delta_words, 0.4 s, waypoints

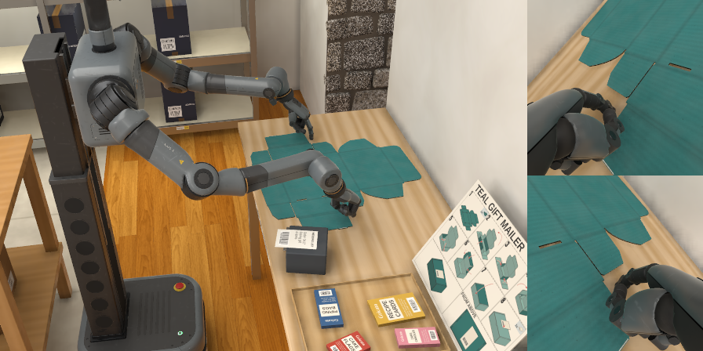R 197 1202 1476, -13 99 -7, 83 15 53, 0, tips 36 78 95, 30 111 120, 6 40 65, -13 38 59. L 82 1200 1982, -17 98 3, -98 -18 11, 0, tips 35 -77 95, 30 -110 121, 6 -40 65, -13 -37 59. Base. Camera 2021, -2 57 82, 100 3 0

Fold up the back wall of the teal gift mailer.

R left 5 down 5 near 1 tipnear 1 tipleft 1t500500500i499499500m500500501r500500500 L left 4 down 3 near 1 tipleft 1t500499499i500501500m500500501r500501501 B500500500
